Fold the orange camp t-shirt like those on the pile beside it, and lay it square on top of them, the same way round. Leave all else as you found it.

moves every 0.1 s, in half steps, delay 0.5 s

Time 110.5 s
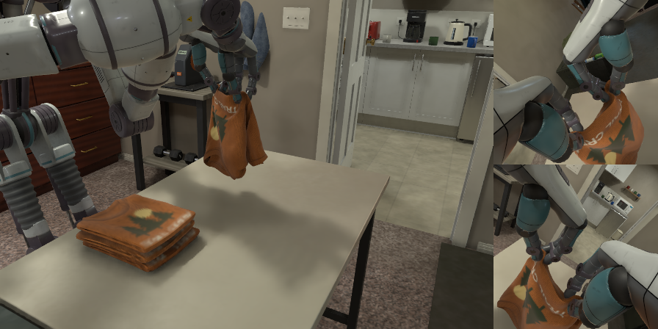C522 R492555484505599511548488587000t521549652i536566654m505571655e377525412 L476554506512599501401512493000t523447651i529428655m506433652e402592562

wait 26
R489500491500504500500 L493500493498504501500
R476500480500510500500 L485500486498510501500
R467500469500512500500 L478498479500514500500e497502502
R463498467500514500500 L474498477502514499500e502502506
R462498466500514500500 L473498475500514500500e505500507
R461502464500516500500 L472500473498516501500e503502508
R457500462500516500500 L471498472498518501500e506500508
R451500461500518500500 L470500470500518500500e508500509
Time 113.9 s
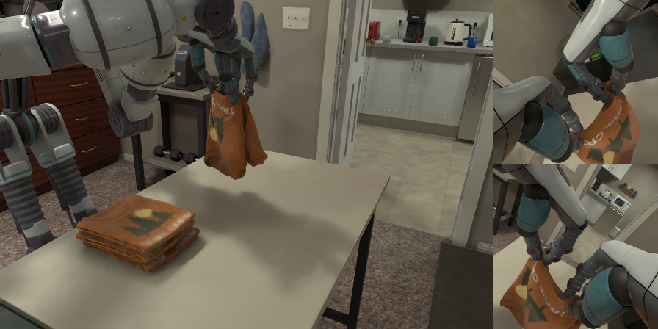C522 R489555481506599510552488585000t521549652i536566654m505571655e375525410 L475555505511599500401511498000t523447651i529428655m506433652e402592562

R448498456500520500500e429488464 L467500467500520500500e511498509
R447498454500520500500e425486464 L466500465500520500500e516496513
R444498454500522500500e421486467 L464498462498522501500e526494516
R439500454501522502500e416488470 L462500463498524501500e534492521
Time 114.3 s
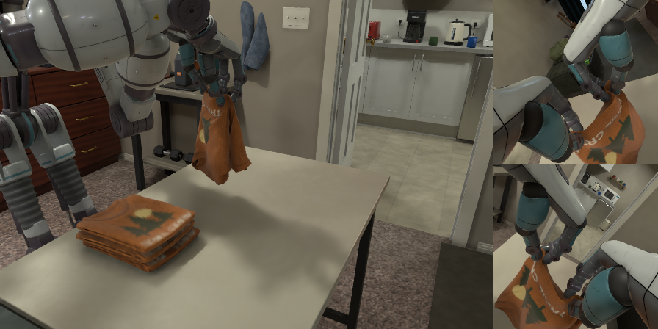C522 R482555475507599510559488580000t521549652i536566654m505571655e364525404 L470554500512599499401512506000t523447651i529428655m506433652e402593563

R437502454501524502500e412486471 L463500460498526501500e534490521
R436498452500526500500 L462498458498526501500e520492508
R433498452500528500500 L461498457501528502500
R430502451500528500500 L459500458501530502500
